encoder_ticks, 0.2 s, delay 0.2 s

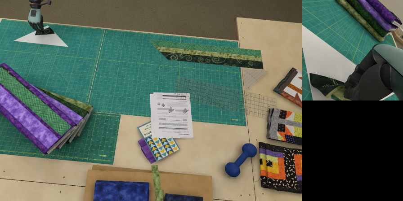R joints 66 22 56 -55 -42 -15, 379 -371 34, 9 0 -100, 100 0 9, 0, tips 13 32 125, 20 44 123, 5 47 125, -11 47 122, -28 48 110. Torso joints 515. Base. Camera 1489 395 1296, -47 0 -88, -9 100 4
2794,2302,2681,1418,1574,1880,0,13,32,125,20,44,123,5,47,125,-11,47,122,-28,48,110,515,0,0,2048

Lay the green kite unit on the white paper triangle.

2772,2315,2660,1444,1588,1872,0,17,56,116,19,35,119,5,40,122,-10,47,122,-28,48,110,515,0,0,2048
